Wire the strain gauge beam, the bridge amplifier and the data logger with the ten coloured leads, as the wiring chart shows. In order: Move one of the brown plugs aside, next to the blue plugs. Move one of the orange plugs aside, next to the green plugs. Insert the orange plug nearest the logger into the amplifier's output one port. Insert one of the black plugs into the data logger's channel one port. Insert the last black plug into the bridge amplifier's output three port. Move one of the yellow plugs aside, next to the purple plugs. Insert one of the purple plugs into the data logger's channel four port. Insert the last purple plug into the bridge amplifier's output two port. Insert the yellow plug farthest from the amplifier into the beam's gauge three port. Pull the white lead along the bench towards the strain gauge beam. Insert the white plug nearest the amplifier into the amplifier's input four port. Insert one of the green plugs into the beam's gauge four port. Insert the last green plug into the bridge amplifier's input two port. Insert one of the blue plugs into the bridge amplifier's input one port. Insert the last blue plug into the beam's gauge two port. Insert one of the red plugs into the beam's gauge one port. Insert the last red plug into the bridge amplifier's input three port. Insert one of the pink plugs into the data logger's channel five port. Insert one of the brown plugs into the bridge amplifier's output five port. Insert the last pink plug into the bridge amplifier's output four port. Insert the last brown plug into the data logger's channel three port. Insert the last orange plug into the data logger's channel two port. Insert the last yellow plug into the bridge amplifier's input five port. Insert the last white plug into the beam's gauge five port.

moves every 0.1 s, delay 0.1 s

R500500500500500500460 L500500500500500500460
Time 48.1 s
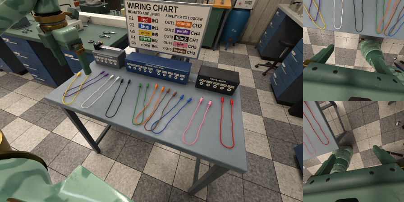C546 R632567286501600499588499453110e631531216 L436560345501600499589498454110e385538305 E527547

R498502499501500499460 L503501500501500500460
R496506499503500498460 L507504501502500499460
R492513498507500497460 L516508503503500498460
R487520496510500495460 L527514505505500497460
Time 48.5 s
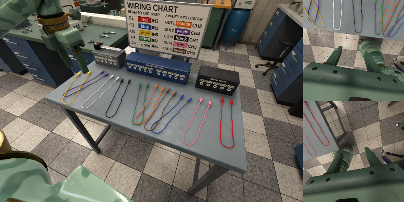C546 R631569286503600502588498453049e631532215 L438562345502600501589498454049e386538305 E527547

R485524495512500494488 L537519507507500496488e509508511
R485526494513500494500 L542521510509500495500e513511514
R486524495512500494500 L544523511510500495500e518518517
R488520496510500495500 L546525511510500495500
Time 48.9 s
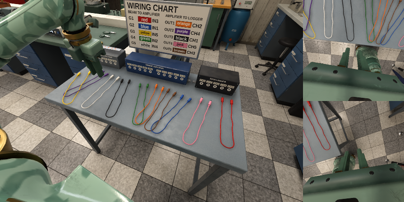C546 R625579284512597519588499453023e633539204 L454570349508599511589498454023e390542310 E527547

R491512497508500497500 L543523511510500495500
R494507497505500498500 L538521510509500495500
R496503498 L531516508507500495500
L525512506506500496500
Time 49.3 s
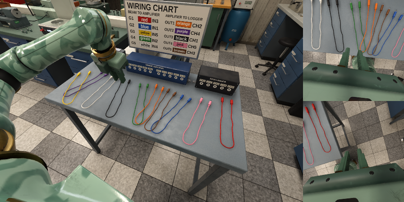C546 R622584283517594529588499453023e632542198 L469579353513597523589499454023e399552317 E527547

L518508505505500498500
L511506503503500499500
L506503501
hold
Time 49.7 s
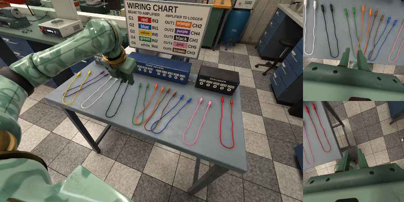C546 R621585283517594529588499453023e632542198 L478584355516594529589499454023e404557320 E527547

hold
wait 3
L499499500
hold
hold
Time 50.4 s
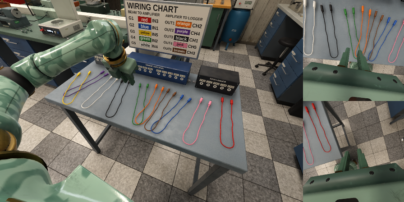C546 R621585283517594529588499453023e632542198 L478584355517594529589499454023e405557320 E527547

hold
B501501501
B503504503
B506509507
B508514511
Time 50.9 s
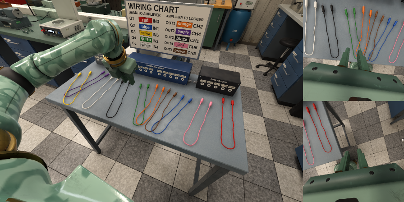C546 R621585283516594529588499453023e632542197 L478584355516594529589499454023e405557320 E527547

B511519514
B514523517
L499500500 B516526520
R500500501 B518530523
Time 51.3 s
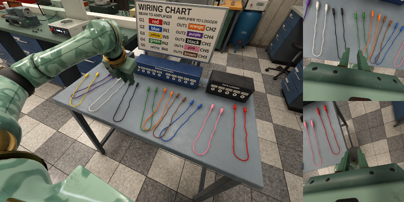C546 R621585283517594529588499453023e633542195 L478584355516594529589499454023e406557319 E527547

B521535526
B523538529
B524540531
B526543533
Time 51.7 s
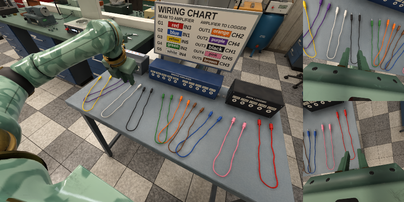C546 R621585283517594529588499453023e634542194 L478584355517594529589499454023e407557318 E527547

B527546534
B527547535
B528547536
B529549537
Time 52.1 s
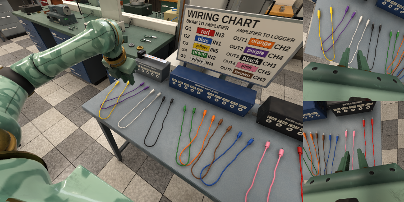C546 R621585283517594529588499453023e634542193 L478584355516594529589499454023e408557318 E527547

L500500500 B528548536
B529548537
B528548536
B527547535
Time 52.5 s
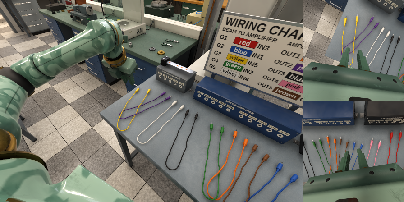C546 R621585283517594529588499453023e634542193 L478584355517594529589499454023e408557318 E527547

B526544534
B526542533
B524539530
B522537528
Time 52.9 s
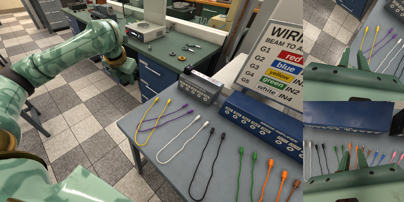C546 R621585283517594529588499453023e633542194 L478584355517594529589499454023e407557318 E527547

B520534525
B518530522
B515525519
R501500498501499500500 B513521517
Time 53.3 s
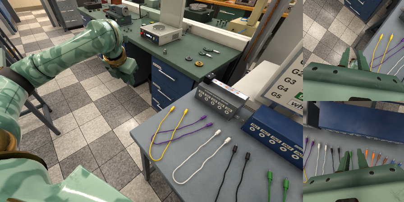C546 R622585283517594529588499453023e633542195 L478584355517594529589499454023e407557319 E528547

B511517513
B508513509
B505508506
hold
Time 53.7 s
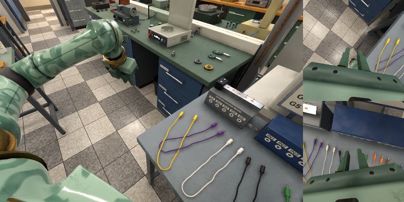C546 R622585283517594529588499453023e633542196 L478584355517594529589499454023e405557319 E527547

hold
hold
hold
hold
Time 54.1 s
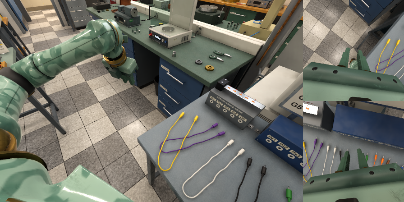C546 R621585283516594529588499453023e632542197 L478584355516594529589499454023e405557320 E527547

hold
hold
L500500499
R500505500e500508501 L500506500e497496501
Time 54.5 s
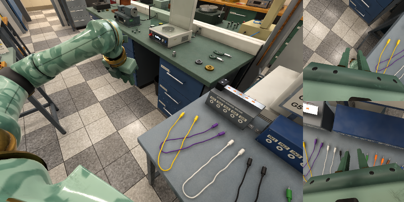C546 R621585283516594529588499453023e632542197 L478584355517594529589499454023e405557320 E527547

R500514500e501520502 L500514501e495498503
R500522500e502528503 L500521501e495505504
R500524501e503529502 L500524500e496511503
R500522500e502526502 L499521500e497513503
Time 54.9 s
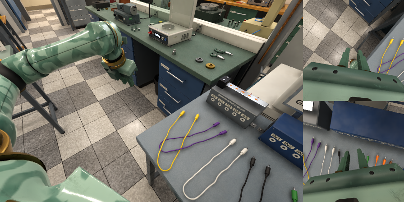C546 R620585281516594529588499453023e632543196 L477585353516594529589499454023e402551319 E527547

R500515499e502521501 L499515499e497511503
R500506499e501513501 L499506498e498504501
R500500499 Le499499500
hold
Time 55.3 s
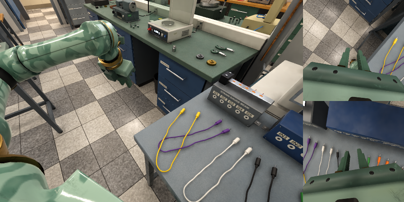C546 R619584279516594530588499453023e631546194 L475583350517594529589499454023e399548317 E527547

hold
hold
hold
E488501
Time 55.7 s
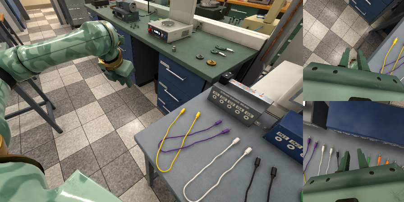C546 R619584279516594529588499453023e632546194 L475584351517594529589499454023e399548317 E527547

E463504
E429508
E396511
E371514
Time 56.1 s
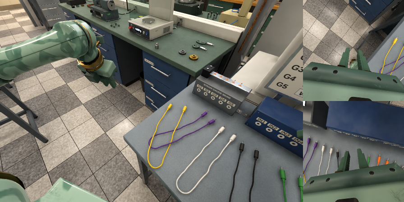C547 R609584299511594532595499470023e636546218 L454583344511594531595499470023e385548298 E517548

E358515
E358516
E370514
E396511
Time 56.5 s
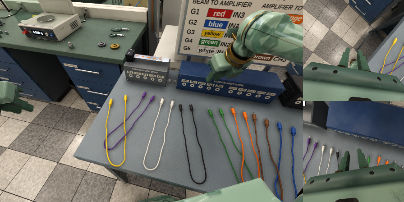C551 R551583348491594533596499529023e619544296 L398582299491594532596499529023e367546222 E483551

E431507
hold
hold
hold
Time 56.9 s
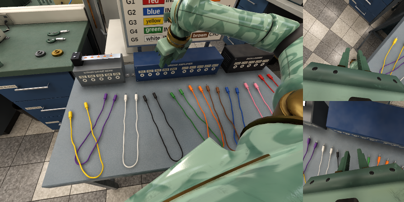C553 R513582358482594528583499556023e594544329 L382581266482594528583499556023e375546183 E466553

hold
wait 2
R501500499
R506502499500502500500
R513503498500505500500
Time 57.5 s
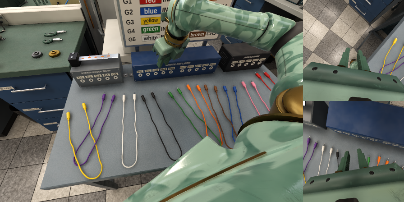C553 R512582358482594528583499556023e593544330 L381581265482594528582499557023e375546182 E465553

R526505497500508500500
R538508496500512500500
R548511495500515500500
R553513495500517500500
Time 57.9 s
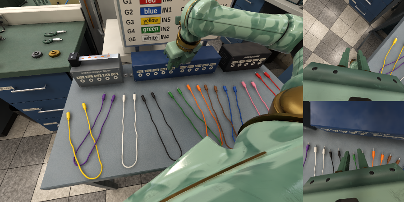C553 R525585357486594531590499544023e601541324 L381581265482594528582499557023e375546182 E465553

R556514494500518500500
R555513493500518500500
R556513493500518499500
R556513493499518499500
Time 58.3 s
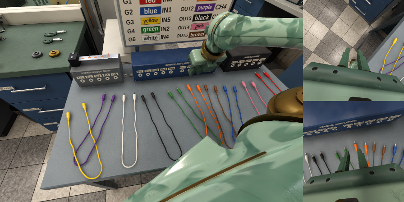C553 R546590355493594534598499522023e616532307 L381581265482594528582499557023e375546182 E465553

R551512493499516500500e516483464
R546510494500514500500
R538508495500512500500
R530506496500510499500
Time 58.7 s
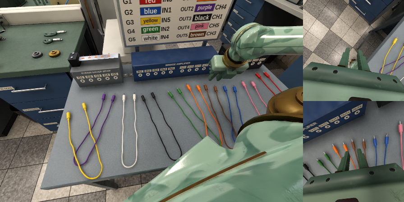C553 R570596352502594534600499495023e624524292 L381581265482594528582499557023e375546182 E465553

R521504498500507499500
R512503498500504500500
R506501499
hold
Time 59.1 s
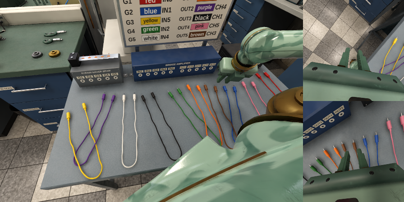C553 R578598350505594533599499486023e625521286 L381581265482594528582499557023e375546182 E465553

hold
hold
R500506501500499500500
R500513503
R501522505499498500500
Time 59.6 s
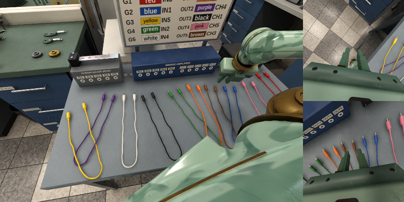C553 R579599351505594533599499487023e625521286 L381581265482594528582499557023e375546182 E465553

R501529506499497500500
R501530506
R501525505e497511512
R501517505e498511508
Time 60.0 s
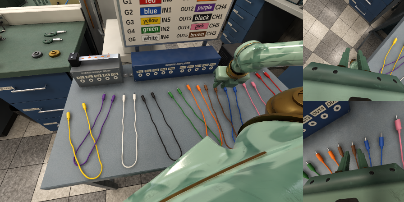C553 R579610353504594532599499490023e624525292 L381581265482594528582499557023e375546182 E465553

R501510503e499506504
R501504501e499503502
R500501500e500500501
hold
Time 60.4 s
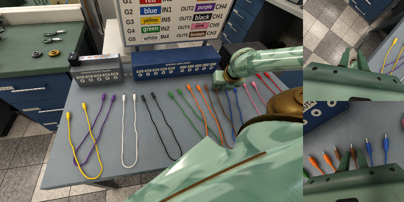C553 R579615355504594533599499490023e623527294 L381581265482594528582499557023e375546182 E465553

R500500500500500500477
hold
hold
R500499499
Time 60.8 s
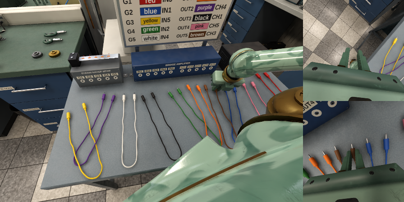C553 R579616355504594533599499490012e623528295 L381581265482594528582499557023e375546182 E465553

R500498499
R500493498
R500486497
R499473494
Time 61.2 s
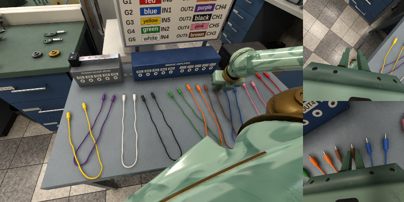C553 R579615355504594533599499490012e623527294 L381581265482594528582499557023e375546182 E465553

R500462492
R504460493500501499500
R510465497
R522477504500501500500e504493479
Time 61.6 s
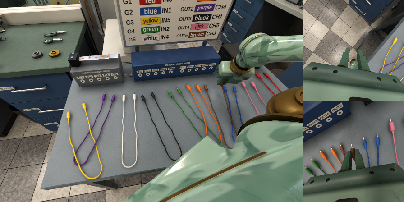C553 R580601352505594533599499489012e625522287 L381581265482594528582499557023e375546182 E465553

R533489510500502501500e504498481
R539499515e503501487
R539508517500502499500e502503496
R527517517
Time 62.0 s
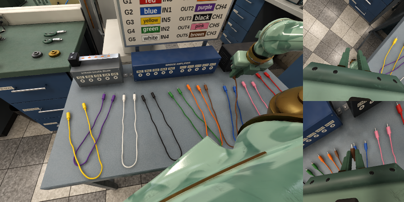C553 R592595356505594533599499487012e627520279 L381581265482594528582499557023e375546182 E465553

R513525516
R501529514501501500500
R495529511501502500500
R495525509
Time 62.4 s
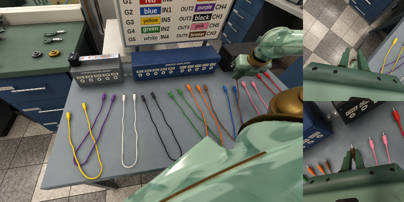C553 R599604362506594533599499486012e626523285 L381581265482594528582499557023e375546182 E465553

R497521508
R499515506
R501510504
R501505501
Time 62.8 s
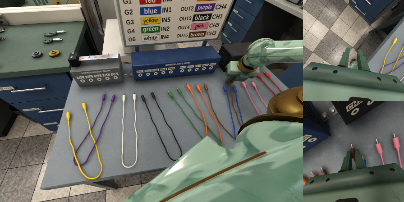C553 R598614366507594533599499484012e624527292 L381581265482594528582499557023e375546182 E465553

hold
hold
hold
R500499500500500500514
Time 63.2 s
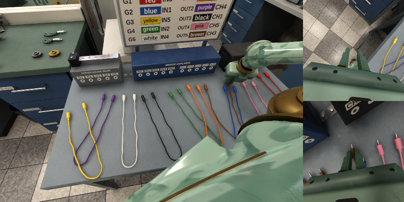C553 R598615366507594533599499484012e624527292 L381581265482594528582499557023e375546182 E465553

R500499500500500500511
hold
hold
R500499499
